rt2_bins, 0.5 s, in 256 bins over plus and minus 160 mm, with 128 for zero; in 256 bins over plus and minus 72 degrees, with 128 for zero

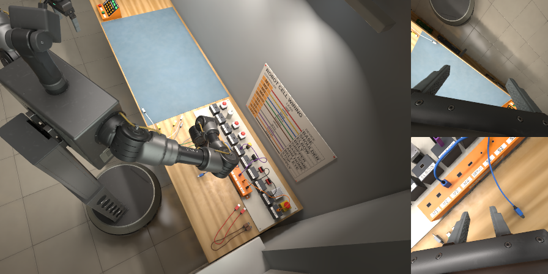R 419 -401 119, 21 -32 -92, -84 -54 0, 40. L 368 436 513, 0 0 -100, 0 100 0, 110. Base. Camera -103 -585 1360, 42 18 -89, 59 -80 11

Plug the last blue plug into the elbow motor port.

0 94 123 110 108 122 73 163 128 128 128 128 128 128 0 128 128 128
